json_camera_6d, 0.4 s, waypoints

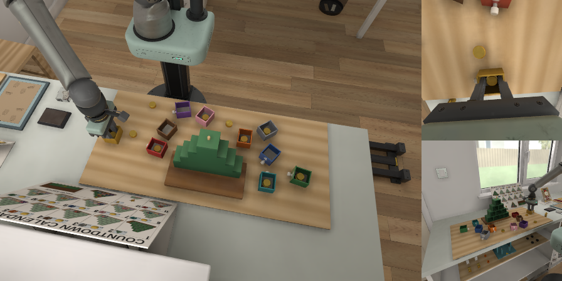R -338 -24 888, -2 46 89, -17 88 -45, 29. Base. Camera 819, 2 -46 -89
{"arm": {"position": [-0.338, -0.024, 0.888], "rotation": [0.985, 0.161, -0.060, -0.170, 0.875, -0.453], "gripper": 0.029}, "base": [0.000, 0.000, 0.000]}

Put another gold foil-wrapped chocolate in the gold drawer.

{"arm": {"position": [-0.338, -0.031, 0.873], "rotation": [0.985, 0.161, -0.060, -0.170, 0.875, -0.453], "gripper": 0.039}, "base": [0.000, 0.000, 0.000]}
